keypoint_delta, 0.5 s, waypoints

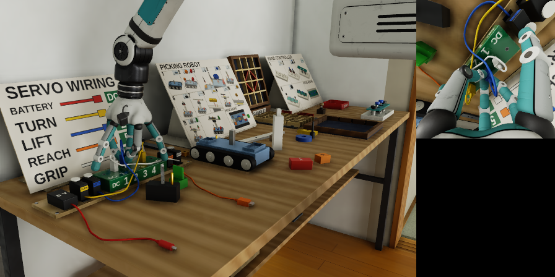R -197 278 867, -11 99 2, -63 -9 77, 5, tips 0 -9 143, 90 -29 145, 6 16 147, -5 2 141, -90 -29 145. Base. Camera 342, 0 26 97, 100 0 0

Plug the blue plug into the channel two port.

R510513491483498516489496509t500520486i500500500m487475482r510491490l500500500 B500500500
